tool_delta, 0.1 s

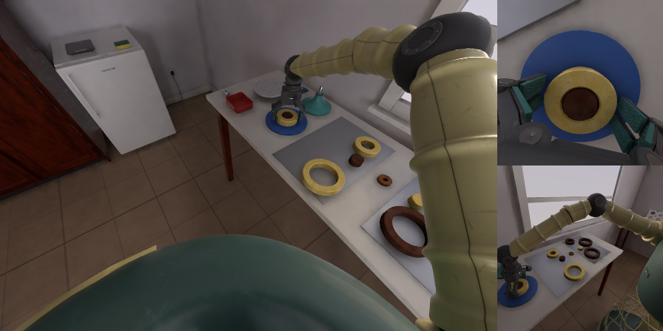R 181 577 744, 0 100 0, -100 0 7, 112. Camera 602, 0 79 62, 100 0 0

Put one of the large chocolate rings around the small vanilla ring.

R500500489
